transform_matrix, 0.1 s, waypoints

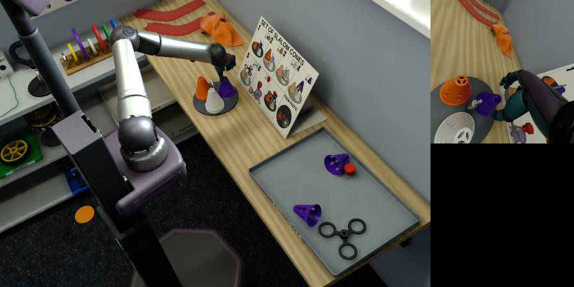R 575 298 106, 0 0 -100, 72 70 0, 62, tips 15 8 125, 24 86 126, 7 85 125, -10 40 66, -22 39 59. Base. Camera -191 -992 1434, 29 58 -76, 79 -60 -16
matrix: -0.697 0.717 0.002 0.575 0.717 0.697 0.001 0.298 0.000 0.002 -1.000 0.106; gripper: 0.062; thumb: 0.015 0.008 0.125; index: 0.024 0.086 0.126; middle: 0.007 0.085 0.125; ring: -0.010 0.040 0.066; little: -0.022 0.039 0.059
base: 0.000 0.000 0.000

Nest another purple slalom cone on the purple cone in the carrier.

matrix: -0.593 0.805 0.002 0.561 0.805 0.593 0.000 0.292 -0.001 0.002 -1.000 0.142; gripper: 0.063; thumb: 0.015 0.007 0.125; index: 0.023 0.086 0.126
